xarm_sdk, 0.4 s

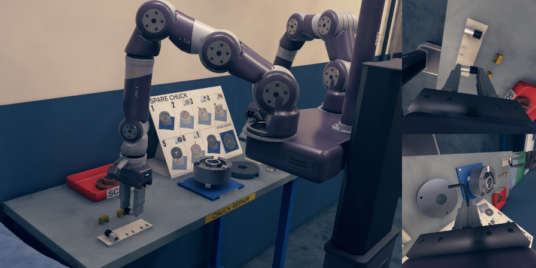R 388 -161 144, -2 70 -71, -1 71 70, 5. L 331 396 67, 0 1 -100, 99 15 0, 38. Base. Camera -486 1050 616, 64 -71 -30, -73 -68 7
right.set_servo_cartesian([388.4, -160.6, 144.0, 135.2, -0.1, -178.7])
right.set_gripper_position(41)
left.set_servo_cartesian([331.5, 395.9, 67.3, 179.9, -0.3, 98.7])
left.set_gripper_position(341)
base.move(0.0, 0.0, 0.0)

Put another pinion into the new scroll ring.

right.set_servo_cartesian([388.5, -161.2, 143.9, 135.1, -0.1, -178.7])
right.set_gripper_position(0)
left.set_servo_cartesian([342.9, 335.0, 107.1, 179.9, -0.2, 114.8])
left.set_gripper_position(288)
